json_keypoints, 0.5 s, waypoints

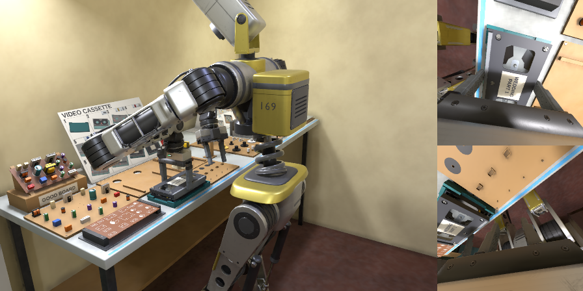R 211 -84 887, -36 21 -91, -51 -86 0, 46. L 275 77 846, 0 0 -100, 100 -1 0, 101. Base. Camera -421 881 1304, 52 -80 -30, -84 -54 -2
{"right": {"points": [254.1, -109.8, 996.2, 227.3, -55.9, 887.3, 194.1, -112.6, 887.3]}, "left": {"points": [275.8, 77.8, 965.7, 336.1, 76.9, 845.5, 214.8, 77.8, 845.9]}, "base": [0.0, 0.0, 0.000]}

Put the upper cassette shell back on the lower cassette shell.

{"right": {"points": [254.4, -109.7, 996.0, 227.5, -55.8, 887.2, 194.4, -112.6, 887.1]}, "left": {"points": [270.7, 74.4, 965.3, 327.8, 73.8, 845.1, 212.8, 74.4, 845.4]}, "base": [0.1, 0.0, 0.000]}
